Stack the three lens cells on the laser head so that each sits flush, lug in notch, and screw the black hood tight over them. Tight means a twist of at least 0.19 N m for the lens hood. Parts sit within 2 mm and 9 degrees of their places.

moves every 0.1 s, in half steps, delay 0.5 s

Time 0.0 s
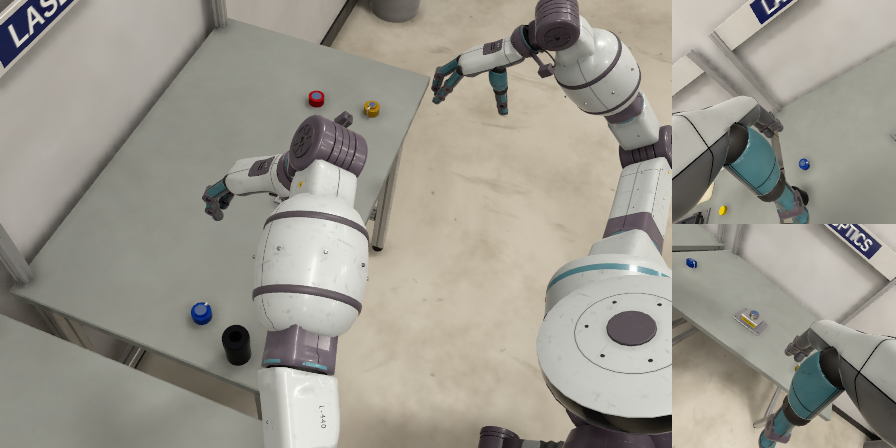C555 R586750508499600500403499526119t521486652i530630654m506630655e692773493 L479725410500600499597499475119t521514652i530370654m506370654e501700292

hold
R500496500 L500494500e494510505
R501484499e484504506 L503482500e485526513
R501468499e471498510 L503466500e482530522
R500452500e468488513 L501454499e486522526
R500442500500500500500e468472513 L500442500e490512531
R501444499e474468510 L501446499e494502527
R500448500e480466507 L501448501e497492524
R501452501e486464505 L500454500499500501500e499488520
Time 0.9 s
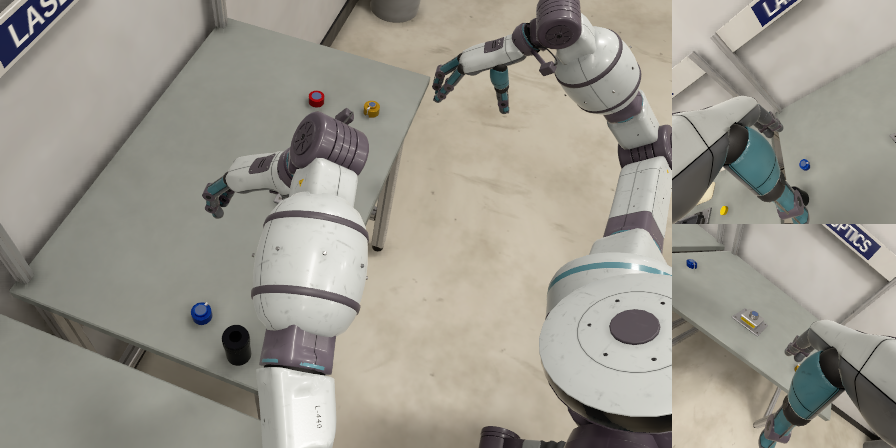C555 R586748508499600500403499526119t521486652i530630654m506630655e691773493 L479723410500600500597500475119t521514652i530370654m506370654e500702293

R500450500e486462505 L500452500e500488521
R500452500e486464505 L499454501e502488520
R499456499e486466505 L499458501e502488520
R499458501e484468503 L499460501e500492521
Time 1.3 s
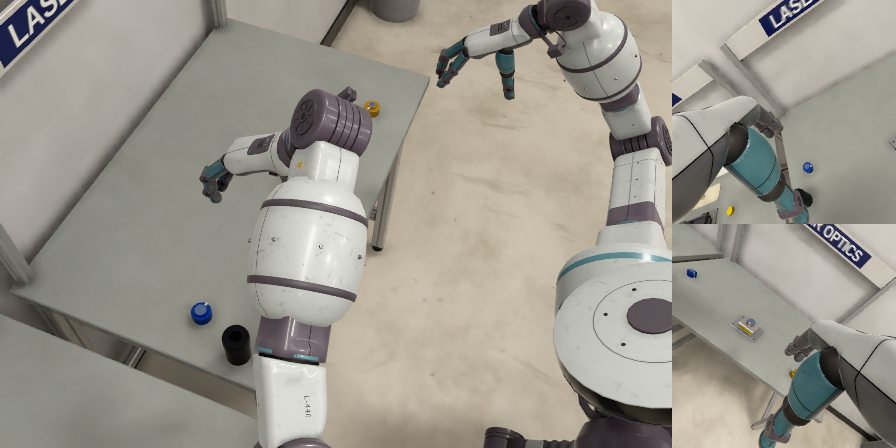C555 R586737508499600500403499526119t521486652i530630654m506630655e684769496 L480712410500600500597500475119t521514652i530370654m506370654e498705299

R499460501e484470503 L500462500e500498524
R499470501e484478501 L499472501e500506524
R497486500e482492500 L497490500e499514520
L496500501499500499500
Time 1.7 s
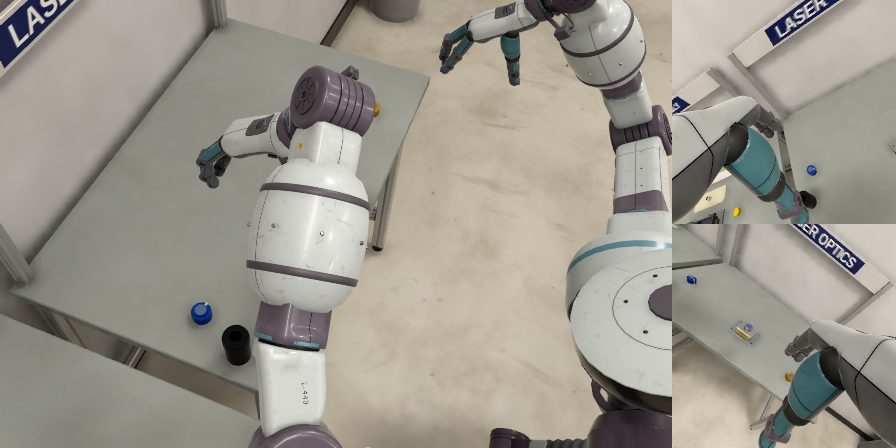C555 R586727508499600500403499526119t521486652i530630654m506630655e681762497 L479702410500600500597500474119t521514652i530370654m506370654e498703303

hold
hold
L503496500
hold
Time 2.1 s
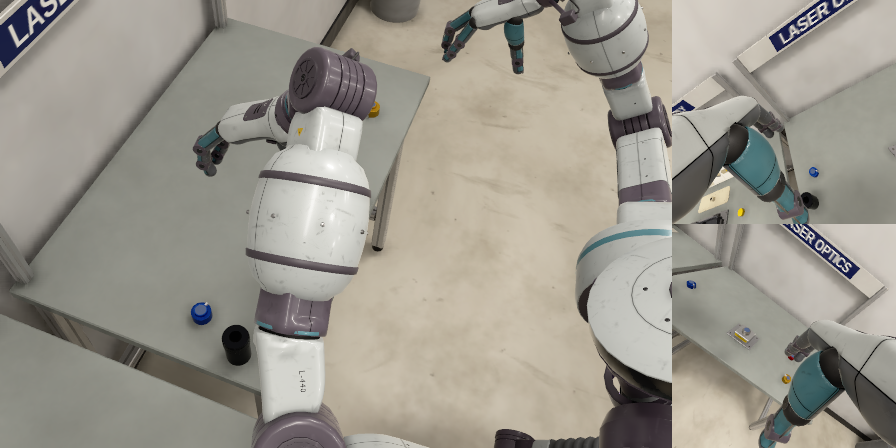C555 R586720508499600500403499526119t521486652i530630654m506630655e677756497 L479695410500600500597500474119t521514652i530370654m506370654e498703308

Rt500502501i500498501m500498500 L499504499t500498501i500502501m500502500
Rt500505501i500494501m500494500 L490520498501498501500t500495501i500506501m500506500e497496481
R500500500t500508501i500492501m500491500 L479544498503496503500t500492501i500508501m500509500e493494460
Rt500510501i500491500m500490500 L465574497501494501500t500490501i500509500m500510500e493486442
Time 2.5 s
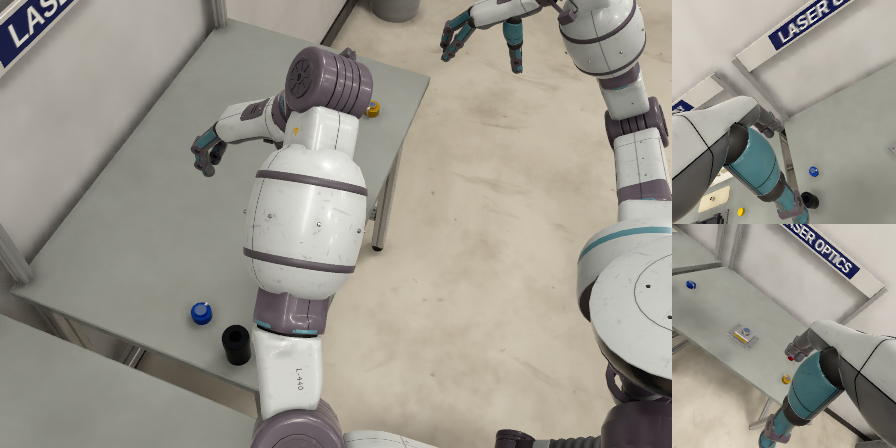C555 R585720508499600500403499526119t521486652i530630654m506630655e677756497 L479696410501600499597499474119t521514652i530370654m506370654e498704309

Rt500510500i500491500m500490500 L454600493501492499500t500490500i500509500m500511500e493484436
Rt500511500i500490500m500489500 L445616493501490499500t500489500i500510500m500511500e494490440
Rt500511500i500490500m500489500 L445622493503490500500t500489500i500510500m500511500e491522457
Rt500511500i500489500m500489500e500502500 L445630493501490501500t500489500i500511500m500510500e487558474
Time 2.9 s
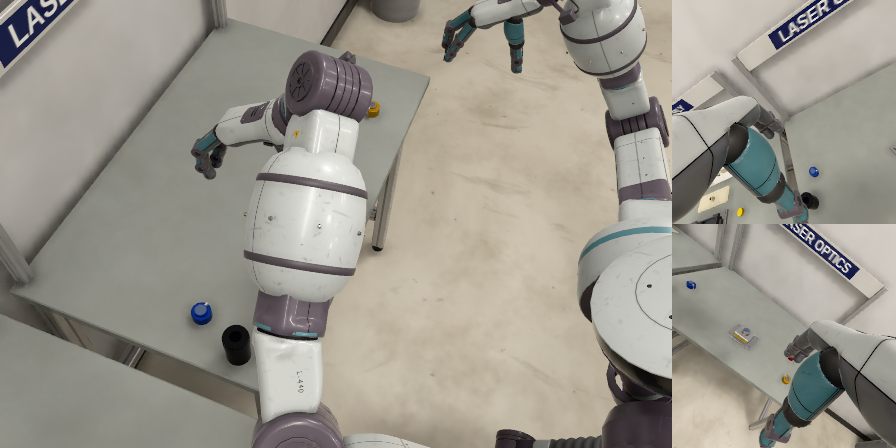C555 R585720508499600500403499526114t521490653i530624655m506626654e677756497 L478698410500600499597500475115t522510653i530376655m506374654e498704307

Rt500511500i500490500m500489500 L446624495503490500500t500489500i500510500m500510500e488566481
Rt500510500i500490500m500489500 L449630495500490500500t500490500i500510500m500511500e491570487
Rt500503500i500496500m500495500 L449630495500490500500t500497500i500503500m500502500e493568490
Rt500502500i500496500m500496500 L453630496501490501500t500503500m500501500e495568494
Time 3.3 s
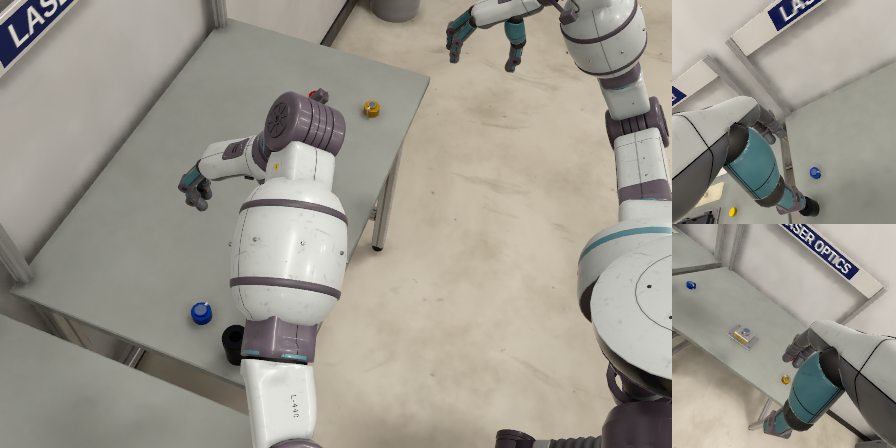C555 R586720508499600500403499526088t522504653i530612655m506612654e677756497 L469718409500600500598500481088t522496653i530388655m506388654e497700296

Rt500502500 L455630495501490501500t500501500i500502500m500502500e497568494
Rt500500499m500499500 L458634495500490500500t500496500m500504500e499568499
Rt500507499i500494499m500497499 L462628497501490501500i500503500e503580503
Rt500501500i500499500m499500500 L470630497501490501500t500493499i500505499m500503499
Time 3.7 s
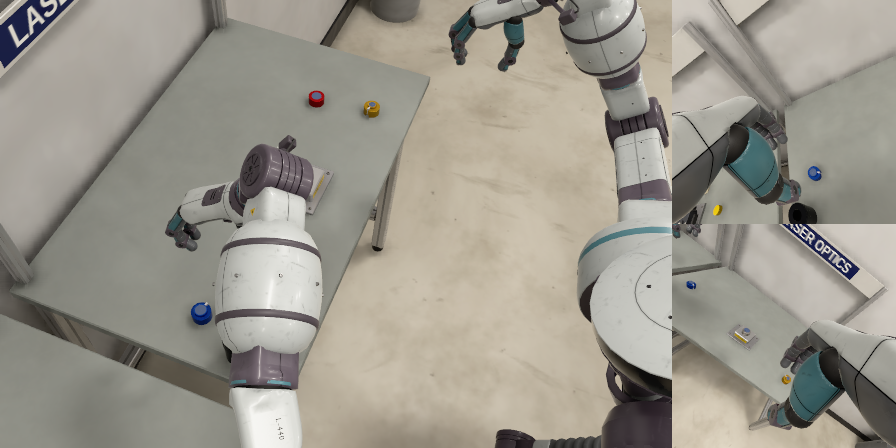C555 R585720508499600500403499526061t522517653i530598655m506598655e677756497 L457747408500600500599500488061t522483653i530401655m506401654e494716292

Rt500501500i500501500m500501500 L477614499501492501500t499500500i500501500m500501500
L487586498500494500500t499500500m500499500
L494556500
L499524499501498501500m500499500
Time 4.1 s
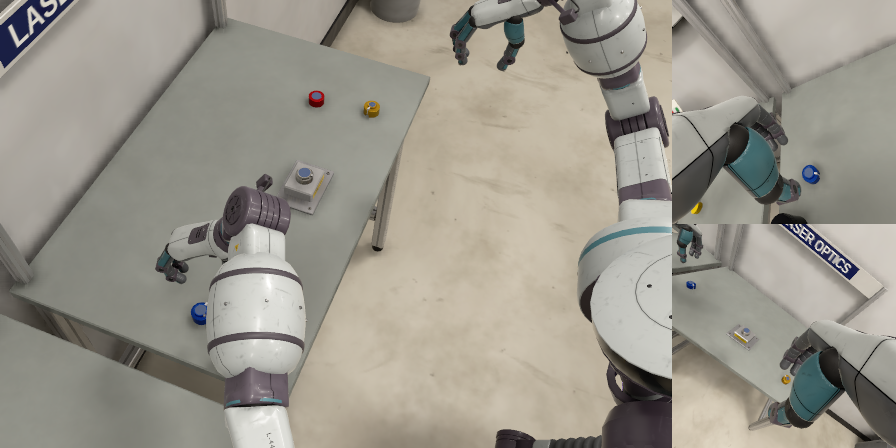C555 R585720508499600500403499526058t522518653i530596655m506596654e677756497 L449770407500600500600500495059t522483653i530403655m506403654e494726291

L500508500
L500500500
hold
Lt500499500i500501500
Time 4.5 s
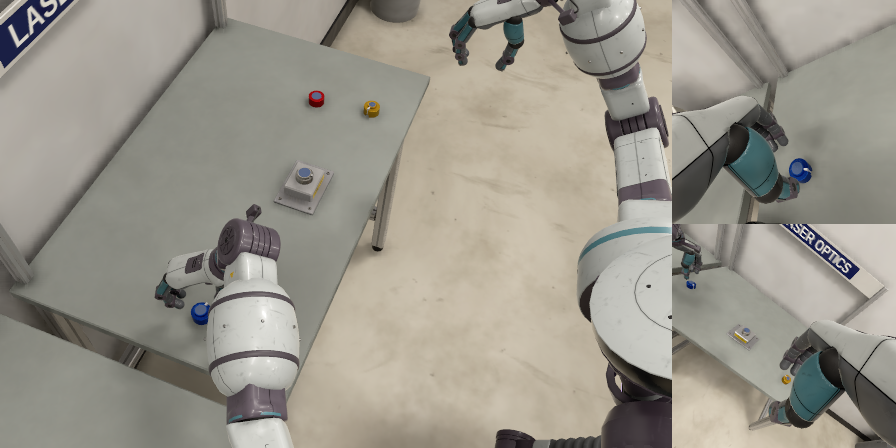C555 R585720508499600500403499526055t522520653i530596655m506596654e677756497 L446791406501600500600499500056t521480653i530404655m506404654e495741293

L499512499t500498500e499496501
L496528496497500500500t500494500i500504500m500502500
L494544497t500499500i500501500
L496550498
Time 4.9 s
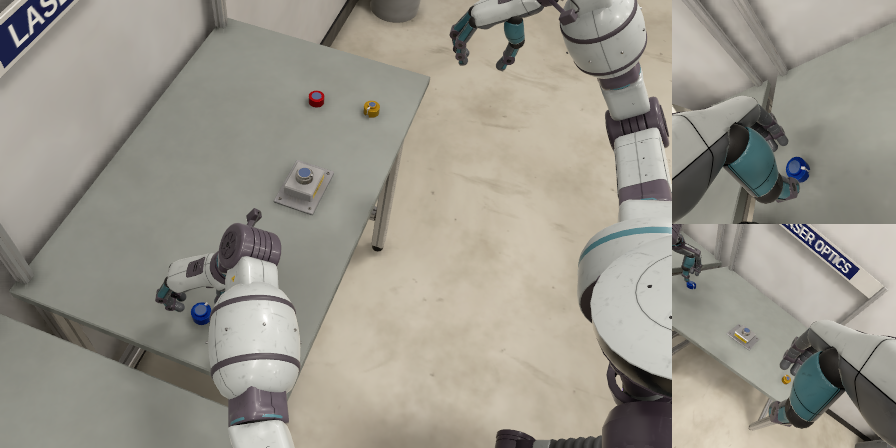C555 R586720508499600500403499526056t522520653i530596655m506597654e677756497 L445793406500600501600500500056t521480653i530404655m506403654e495743293

L499548499
L500538500
L500522500
hold
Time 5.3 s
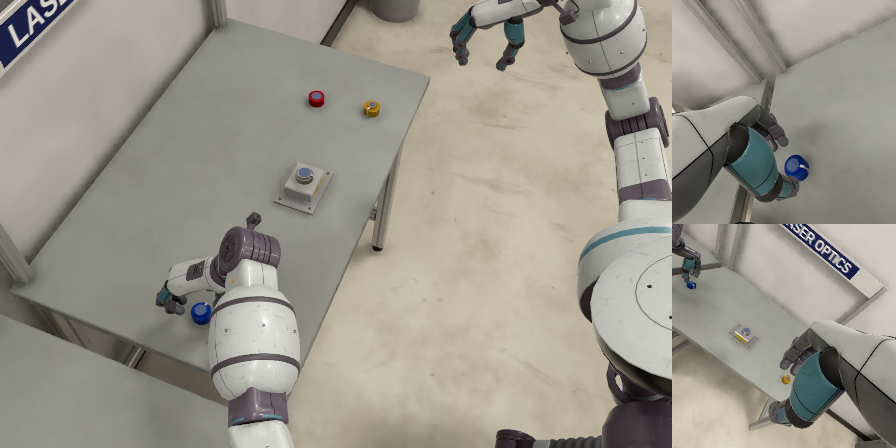C555 R586720508499600500403499526056t522520653i530596655m506597654e677756497 L445797406500600499600500500051t521477653i530407655m506404654e495743292

hold
hold
Lt500498500i500503500m500502500
Lt500495500i500506500m500505500
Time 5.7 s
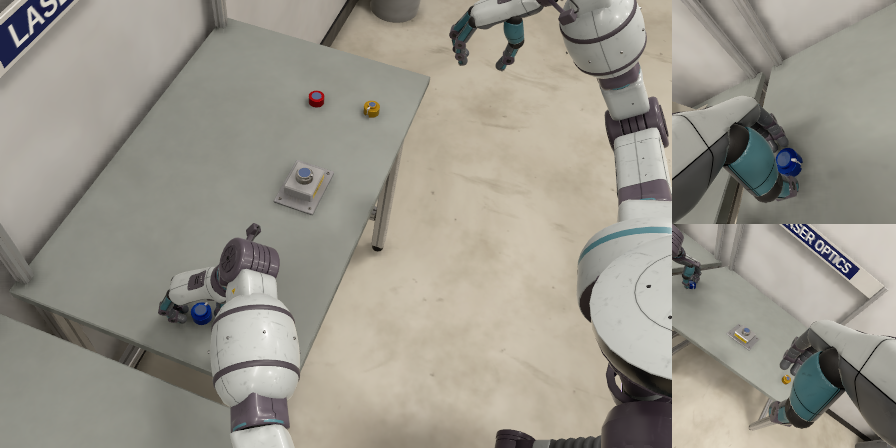C555 R585720508499600500403499526056t522520653i530596655m506597654e677756497 L445806406500600499600500500052t521478653i530406655m506405654e496748293

hold
Lt500496500i500506500m500505500
Lt500496500i500506500m500504500
Lt500496500i500506500m500504500
Lt500501500i500501500m500504501
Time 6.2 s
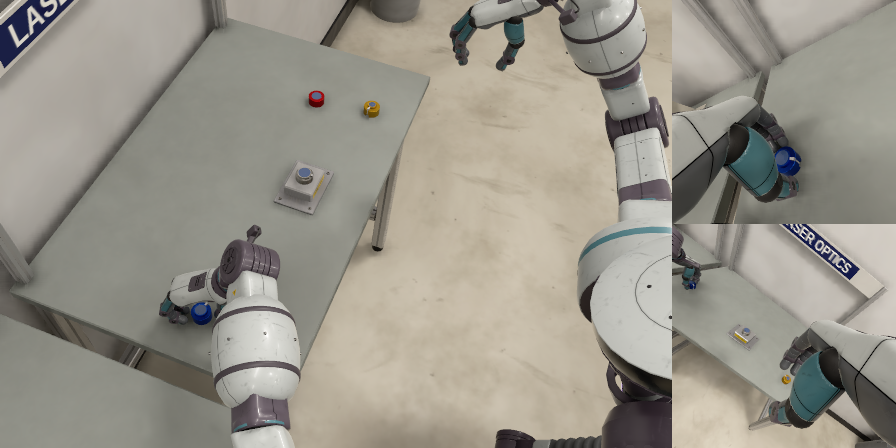C555 R585720508499600500403499526056t522520653i530596655m506597654e677756497 L445806406500600499600500500048t521476653i530409655m506408654e496748293

Lm500504500
Lm500505500
Lm500506500
hold
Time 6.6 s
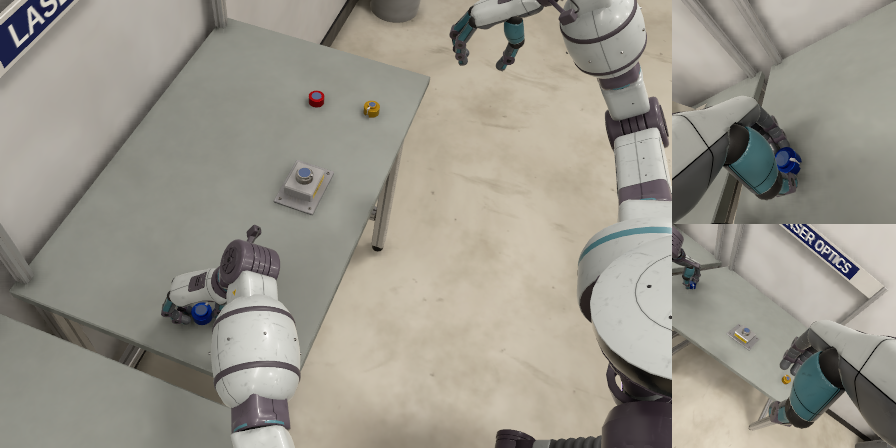C555 R585720508499600500403499526056t522520653i530596655m506597654e677756497 L445806406500600499600500500039t521473653i530414655m506413654e496748293

Lt500498500i500503500m500501500
Lt500493499i500505499m500500499
Lt501491499i500506499m500501499
L500494500t501491499m500502499
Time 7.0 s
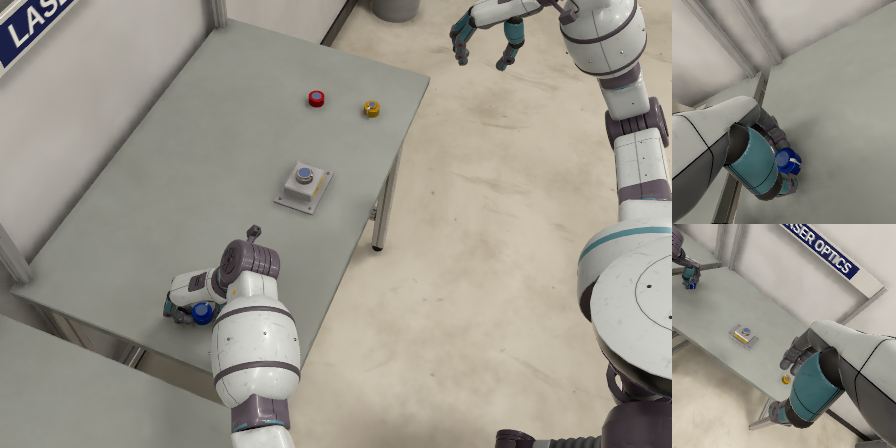C555 R585720508499600500403499526056t522520653i530596655m506597654e677756497 L445806406500600499600500500038t521474653i530414655m506418655e496748293

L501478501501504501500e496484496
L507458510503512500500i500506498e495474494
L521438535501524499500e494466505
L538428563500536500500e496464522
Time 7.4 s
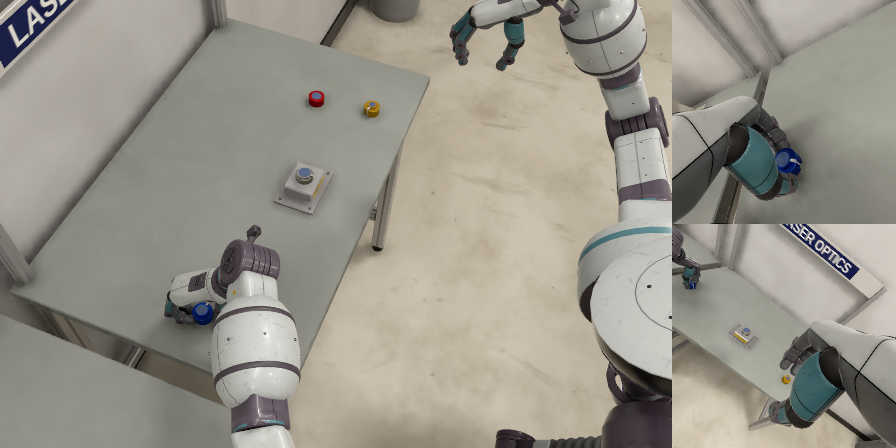C555 R585720508499600500403499526056t522520653i530596655m506597654e677756497 L445806406500600499600500500035t521474653i530416655m506420655e496748293

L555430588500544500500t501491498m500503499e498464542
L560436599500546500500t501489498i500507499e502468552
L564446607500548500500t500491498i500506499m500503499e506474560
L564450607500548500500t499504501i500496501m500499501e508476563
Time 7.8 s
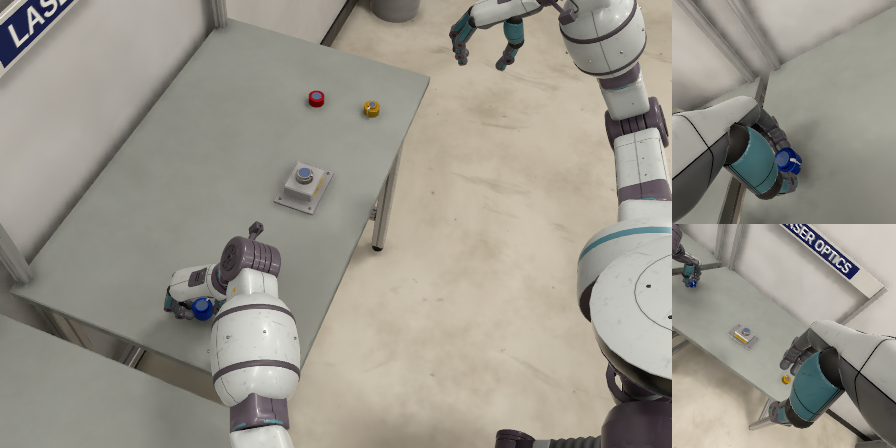C555 R585720508499600500403499526056t522520653i530596655m506597654e677756497 L445801407500600500600500495034t521473654i530416655m506420654e496746292

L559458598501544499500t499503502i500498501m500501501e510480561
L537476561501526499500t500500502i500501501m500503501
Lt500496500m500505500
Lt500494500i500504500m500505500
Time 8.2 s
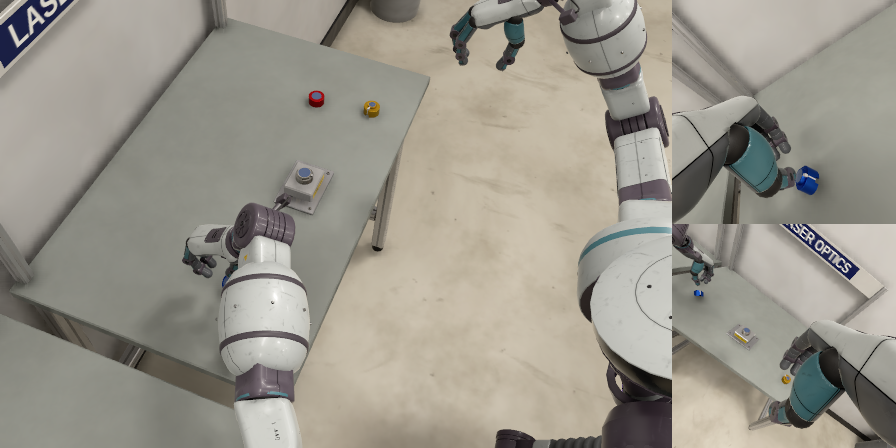C555 R586720508499600500403499526056t522520653i530596655m506597654e677756497 L456787424500600500594500466021t522464652i530422653m506423654e495739299

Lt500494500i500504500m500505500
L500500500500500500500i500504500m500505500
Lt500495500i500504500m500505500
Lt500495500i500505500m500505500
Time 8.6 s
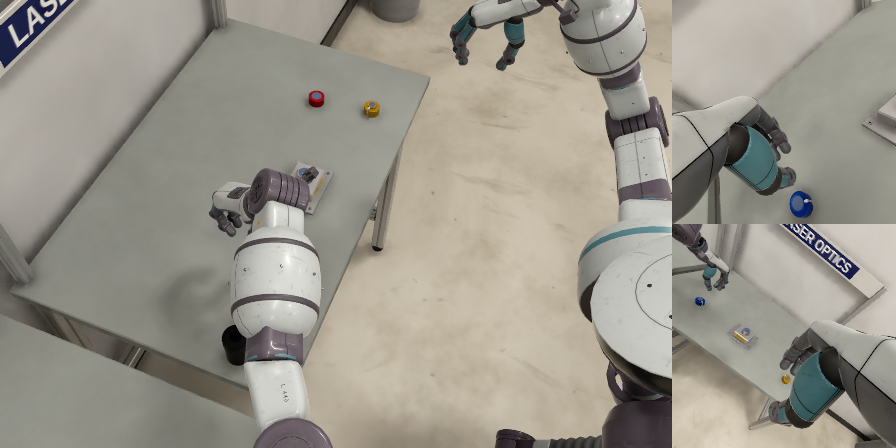C555 R586720508499600500403499526056t522520653i530596655m506597654e677756497 L465780441500600499583500444020t521464653i530422654m506425655e497735311

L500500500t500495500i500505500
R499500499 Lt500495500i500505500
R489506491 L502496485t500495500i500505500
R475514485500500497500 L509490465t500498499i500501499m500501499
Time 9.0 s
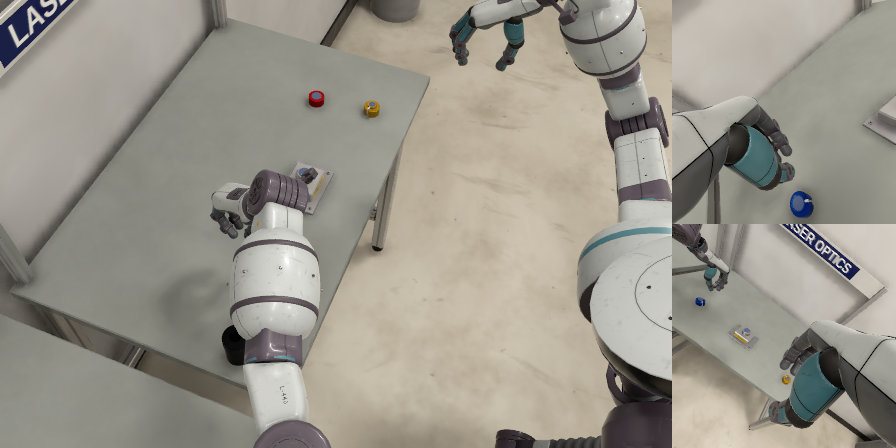C555 R585720508499600500403499526056t522520653i530596655m506597654e677756497 L465780440500600500583500444008t522458653i530427654m506431655e497735311

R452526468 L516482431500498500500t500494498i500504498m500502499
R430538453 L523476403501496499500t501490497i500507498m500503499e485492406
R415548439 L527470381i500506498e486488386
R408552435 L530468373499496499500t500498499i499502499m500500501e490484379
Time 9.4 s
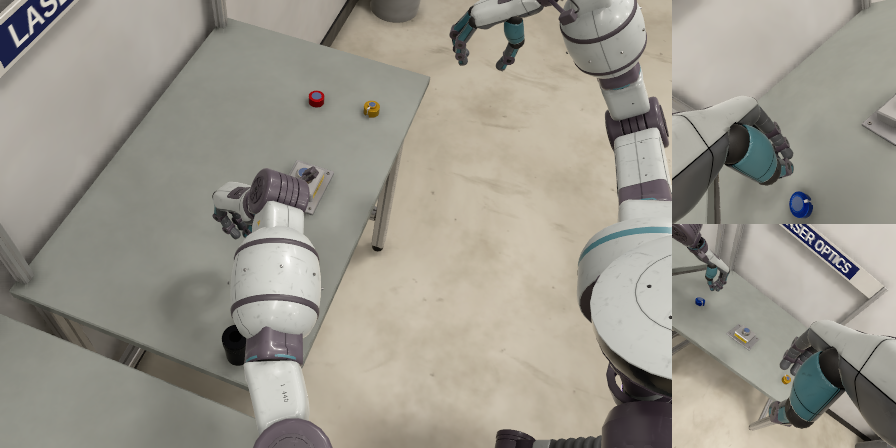C555 R585720508499600500403499526056t522520653i530596655m506597654e677756497 L465780441500600500583500444000t522452653i530433655m506435655e497735311

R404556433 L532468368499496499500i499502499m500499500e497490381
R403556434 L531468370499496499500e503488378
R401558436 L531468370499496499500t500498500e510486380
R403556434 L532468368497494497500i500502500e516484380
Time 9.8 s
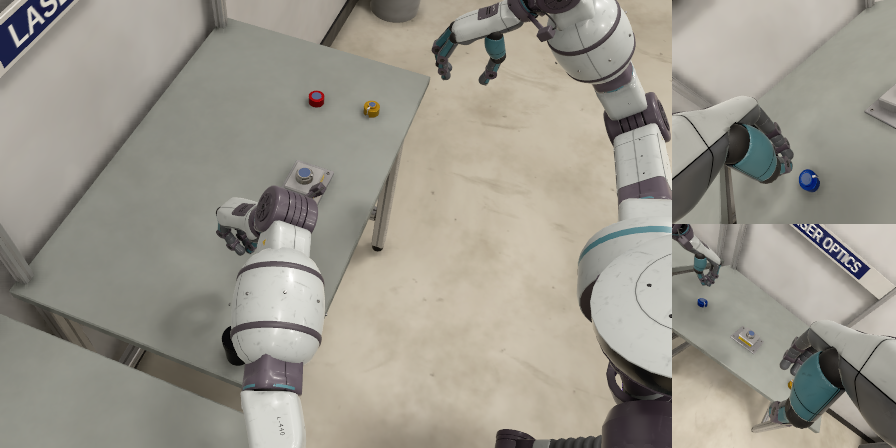C555 R575726501501600500403501526056t522520653i530596655m506597654e676754498 L469777426499600501584501446000t522448653i530434654m506437654e495734299

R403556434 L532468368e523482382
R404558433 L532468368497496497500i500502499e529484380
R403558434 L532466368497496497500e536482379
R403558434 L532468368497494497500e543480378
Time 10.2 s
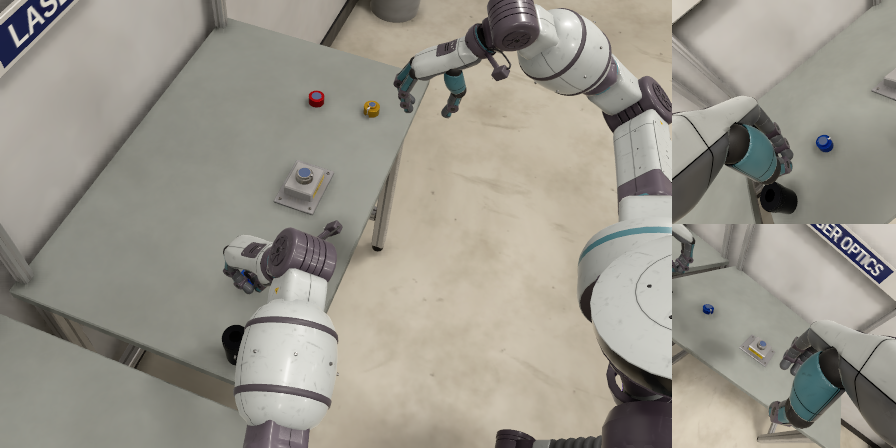C555 R556737488501600500403501526056t522520653i530596655m506597654e674746501 L476770400499600501585502448000t521449652i530434654m506437654e494732274

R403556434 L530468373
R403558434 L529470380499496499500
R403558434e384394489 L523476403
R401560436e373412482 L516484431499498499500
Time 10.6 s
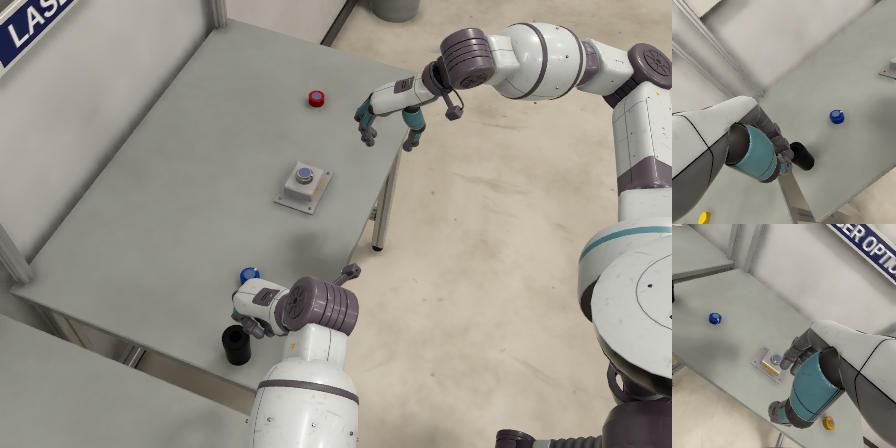C555 R537748474502600500403502526056t522520653i530596655m506597654e667728504 L483763374499600501587501451000t521449653i530434654m506436654e499729250

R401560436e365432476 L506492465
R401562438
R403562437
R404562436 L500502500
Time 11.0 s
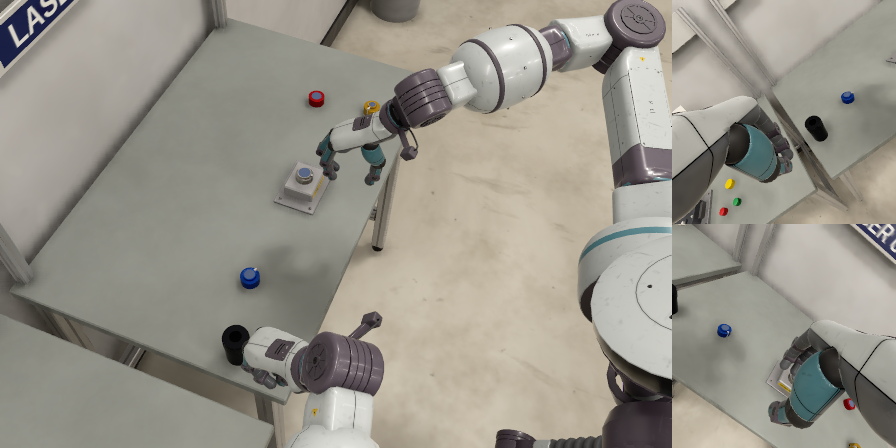C555 R518760461502600500403501526056t522520653i530596655m506597654e649703505 L489757350499600501588501453000t521449653i530434654m506436654e509726226

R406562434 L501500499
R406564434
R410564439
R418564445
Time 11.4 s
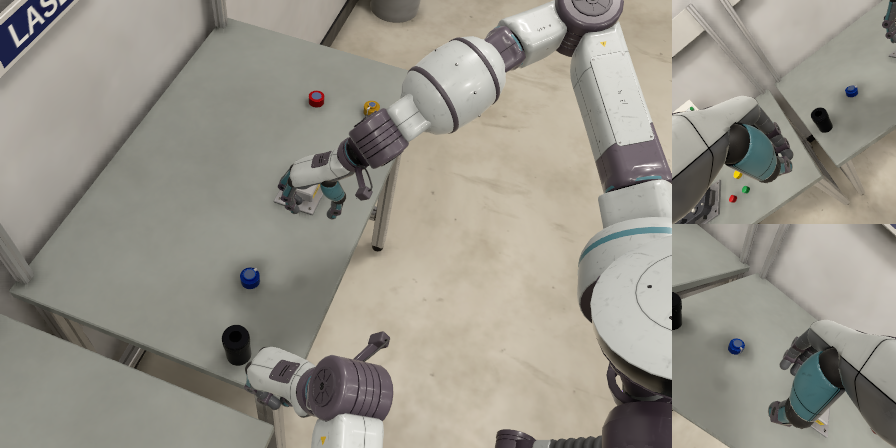C555 R496773446502600500403502526056t522520653i530596655m506597654e615685498 L491755344500600500589500454000t521449653i530434654m506436654e514725218

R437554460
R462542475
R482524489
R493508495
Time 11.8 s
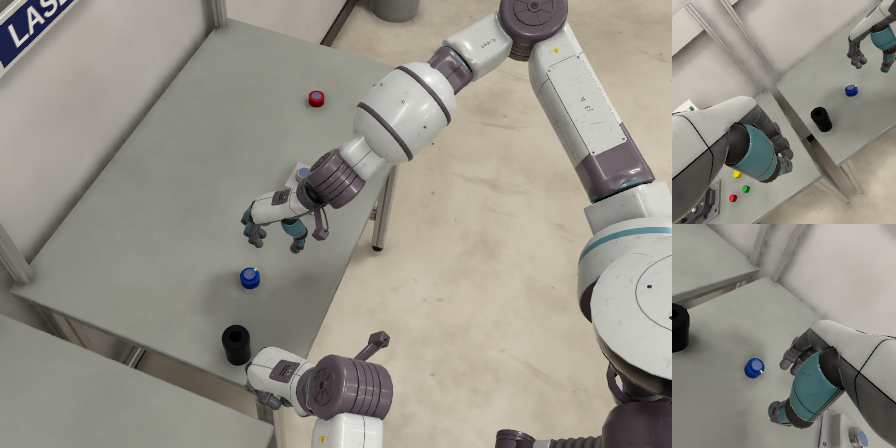C555 R480784435502600500403502526056t522520653i530596655m506597654e595683490 L491755343500600500589500454000t521449653i530434654m506436654e514725218

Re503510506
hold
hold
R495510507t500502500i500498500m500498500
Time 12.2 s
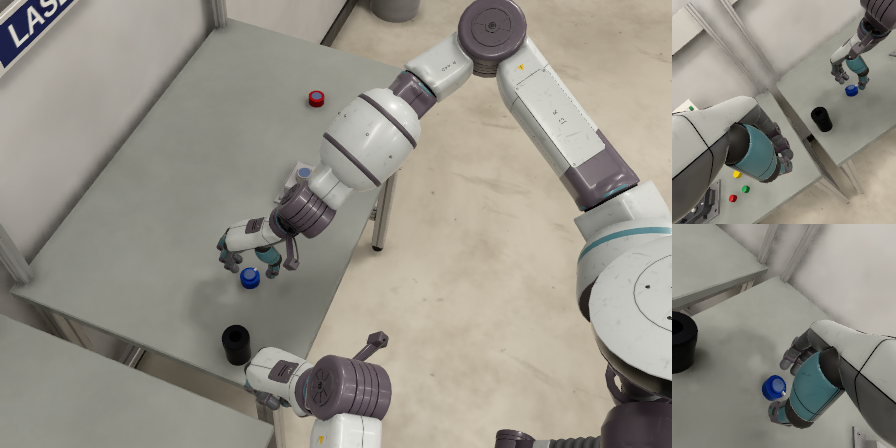C555 R469795427501600500403501526056t522520653i530596655m506597654e578686482 L491756343500600500589500454000t521449653i530434654m506436654e514725218

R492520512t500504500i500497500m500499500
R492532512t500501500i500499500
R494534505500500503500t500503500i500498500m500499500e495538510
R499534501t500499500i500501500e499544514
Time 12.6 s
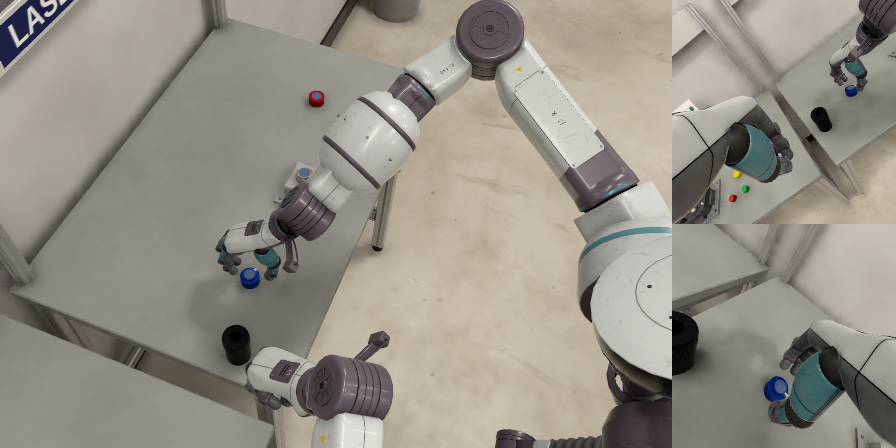C555 R469795427500600500403500526056t522520653i530596655m506597654e577688482 L491755343500600500589500454000t521449653i530434654m506436654e515725218

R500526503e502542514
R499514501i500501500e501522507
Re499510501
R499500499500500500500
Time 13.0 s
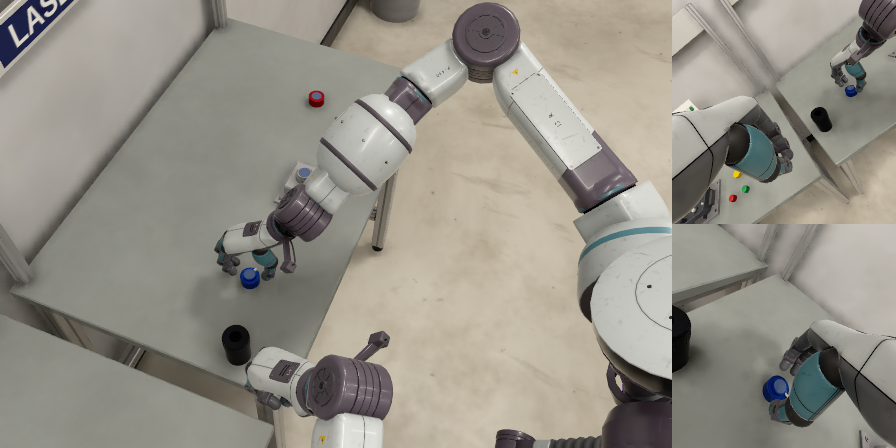C555 R468799429500600500403500526052t522522653i530594655m506595654e576690482 L491755343500600500589500454000t521449653i530434654m506436654e515725218

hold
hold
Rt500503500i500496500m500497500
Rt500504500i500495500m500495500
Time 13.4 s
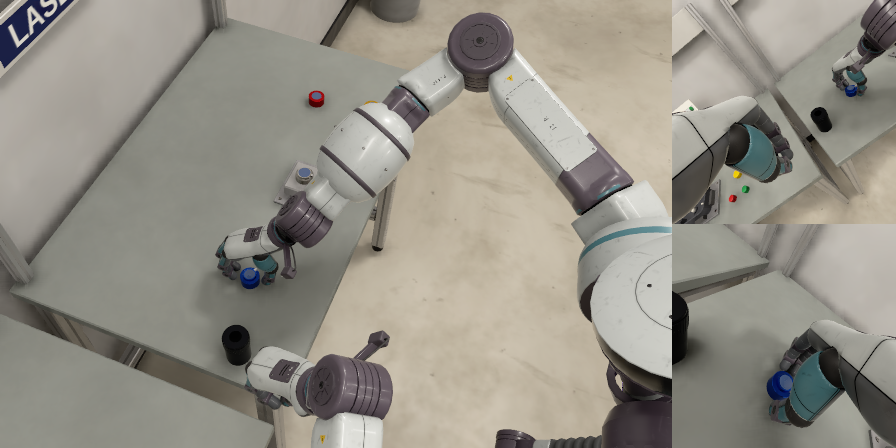C555 R467804429499600500403499526052t522522653i530594655m506595654e576697485 L491755343500600500589500454000t521449653i530434654m506436654e515726218

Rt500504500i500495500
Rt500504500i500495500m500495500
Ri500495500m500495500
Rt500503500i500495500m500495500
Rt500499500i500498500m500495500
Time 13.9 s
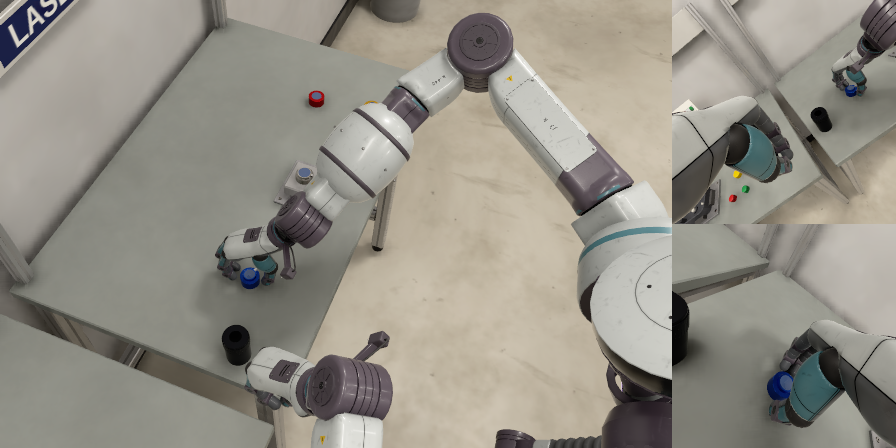C555 R467804429500600500403500526051t522522653i530593655m506594654e576697484 L491755343500600500589500454000t521449653i530434654m506436654e515725218

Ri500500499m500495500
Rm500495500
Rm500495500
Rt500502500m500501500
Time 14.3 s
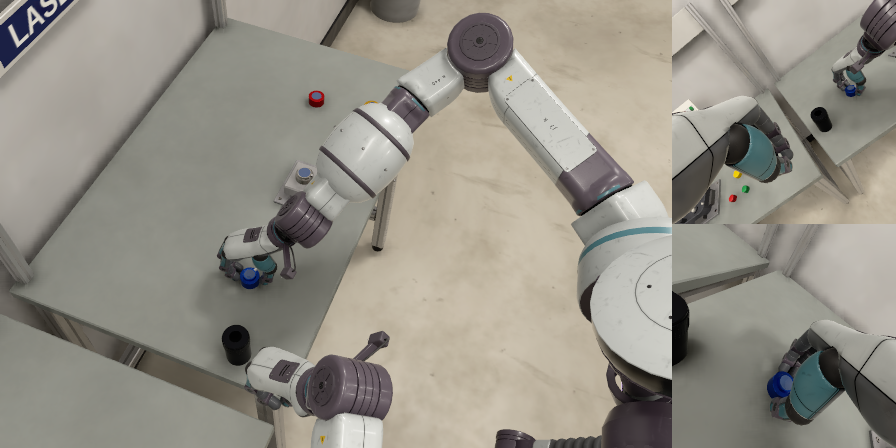C555 R467804429499600500403499526040t522527653i530587655m506587654e576697484 L491755343500600500589500454000t521449653i530434654m506436654e515725218

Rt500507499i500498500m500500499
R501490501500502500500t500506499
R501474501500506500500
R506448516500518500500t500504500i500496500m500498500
